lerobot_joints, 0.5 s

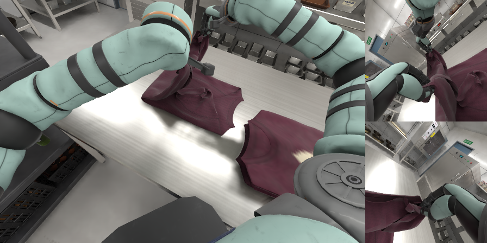R joints 67 82 -40 102 79 -69 63, 631 -345 194, 28 1 -96, 96 -1 28, 0, tips 10 40 102, 18 46 105, 3 47 105. L joints 94 9 -53 92 65 -104 92, 500 -193 194, 24 -14 -96, -83 49 -28, 1, tips 14 -35 103, 18 -49 105, 3 -48 104. Torso joints 177. Base. Head -24 46. Camera 174 -35 460, 47 -28 -84, -40 -91 8
{"right_j1.pos": 67.0, "right_j2.pos": 81.6, "right_j3.pos": -39.8, "right_j4.pos": 101.8, "right_j5.pos": 78.5, "right_j6.pos": -68.9, "right_j7.pos": 62.5, "right_grip.pos": 0, "right_thumb_x.pos": 10.4, "right_thumb_y.pos": 39.7, "right_thumb_z.pos": 102.0, "right_index_x.pos": 17.5, "right_index_y.pos": 45.7, "right_index_z.pos": 105.3, "right_middle_x.pos": 2.8, "right_middle_y.pos": 46.5, "right_middle_z.pos": 104.8, "left_j1.pos": 94.3, "left_j2.pos": 9.3, "left_j3.pos": -52.7, "left_j4.pos": 92.4, "left_j5.pos": 64.7, "left_j6.pos": -103.7, "left_j7.pos": 91.5, "left_grip.pos": 2, "left_thumb_x.pos": 13.8, "left_thumb_y.pos": -34.5, "left_thumb_z.pos": 102.6, "left_index_x.pos": 17.6, "left_index_y.pos": -48.9, "left_index_z.pos": 105.1, "left_middle_x.pos": 3.3, "left_middle_y.pos": -47.9, "left_middle_z.pos": 104.4, "t1.pos": 177.4, "forward.pos": 0.0, "left.pos": 0.0, "turn_left.pos": 0.0, "pan.pos": -24.1, "tilt.pos": 46.0}

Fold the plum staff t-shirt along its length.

{"right_j1.pos": 59.0, "right_j2.pos": 87.6, "right_j3.pos": -38.4, "right_j4.pos": 107.1, "right_j5.pos": 74.6, "right_j6.pos": -61.8, "right_j7.pos": 64.3, "right_grip.pos": 0, "right_thumb_x.pos": 14.3, "right_thumb_y.pos": 51.2, "right_thumb_z.pos": 96.7, "right_index_x.pos": 16.4, "right_index_y.pos": 32.6, "right_index_z.pos": 99.7, "right_middle_x.pos": 3.8, "right_middle_y.pos": 40.3, "right_middle_z.pos": 101.7, "left_j1.pos": 92.5, "left_j2.pos": 5.5, "left_j3.pos": -56.6, "left_j4.pos": 93.6, "left_j5.pos": 60.0, "left_j6.pos": -105.4, "left_j7.pos": 97.3, "left_grip.pos": 0, "left_thumb_x.pos": 14.3, "left_thumb_y.pos": -48.1, "left_thumb_z.pos": 96.8, "left_index_x.pos": 17.0, "left_index_y.pos": -37.7, "left_index_z.pos": 100.7, "left_middle_x.pos": 3.7, "left_middle_y.pos": -43.9, "left_middle_z.pos": 102.3, "t1.pos": 177.4, "forward.pos": 0.0, "left.pos": 0.0, "turn_left.pos": 0.0, "pan.pos": -23.9, "tilt.pos": 46.0}
